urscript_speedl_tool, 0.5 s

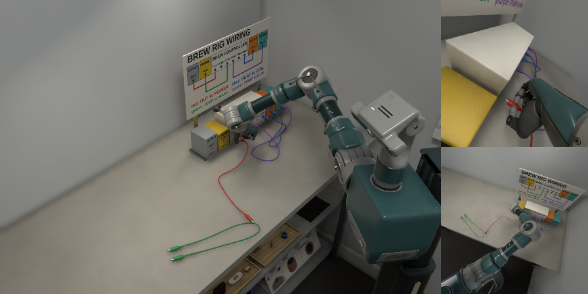R 75 1123 1469, -11 99 9, 67 1 74, 2, tips 20 34 106, 18 57 108, 6 45 62, -10 43 55, -22 42 51. Base. Camera 1161, -1 62 79, 100 1 0

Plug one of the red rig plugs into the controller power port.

speedl(in_tool([0.033, 0.002, 0.004, 0.00, 0.00, 0.00]), a=5)
rq_move(255)
set_thumb([0.000, 0.000, 0.000])
set_index([0.000, 0.000, 0.000])
set_middle([0.000, 0.000, 0.000])
set_ring([0.000, 0.000, 0.000])
set_little([0.000, 0.000, 0.000])
set_base([0.000, 0.000, 0.000])
